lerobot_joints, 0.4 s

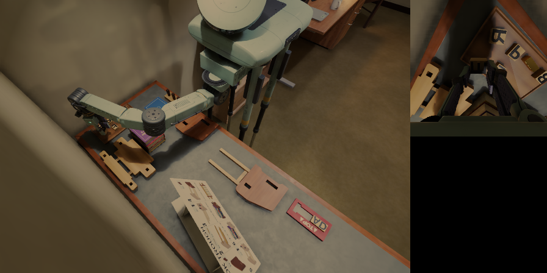R joints 0 102 91 73 79 92 -21, 720 -366 83, 0 0 -100, -79 -62 0, 33. Torso joints 598. Base. Camera 805 473 1004, -38 -37 -85, -67 74 -2
{"j1.pos": -0.4, "j2.pos": 101.5, "j3.pos": 91.2, "j4.pos": 72.8, "j5.pos": 78.6, "j6.pos": 92.3, "j7.pos": -20.5, "grip.pos": 28, "t1.pos": 598.1, "forward.pos": 0.0, "left.pos": 0.0, "turn_left.pos": 0.0}

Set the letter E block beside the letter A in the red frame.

{"j1.pos": -4.9, "j2.pos": 106.1, "j3.pos": 87.6, "j4.pos": 77.0, "j5.pos": 74.7, "j6.pos": 95.7, "j7.pos": -25.0, "grip.pos": 19, "t1.pos": 598.1, "forward.pos": 0.0, "left.pos": 0.2, "turn_left.pos": 0.0}
